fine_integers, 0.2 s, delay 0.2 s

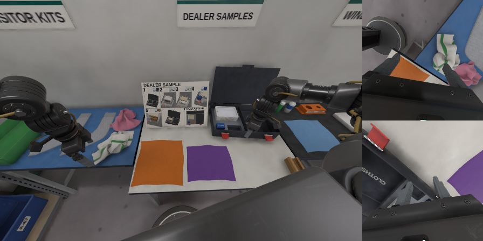R 410 -513 105, 1 -1 -100, -60 80 -1, 52. L 469 269 202, 0 0 -100, 99 17 0, 110. Base. Head -17 48. Camera 125 -24 668, 64 -20 -75, -29 -96 0
41029,-51282,10460,-9925,29760,-128,5216,46932,26920,20215,20236,24020,30,11000,0,0,0,-2986,8408

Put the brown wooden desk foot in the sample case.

31345,-58280,10544,-3384,31270,-60,7657,46939,26958,20211,20234,24018,38,11000,7,0,1,-2965,8407
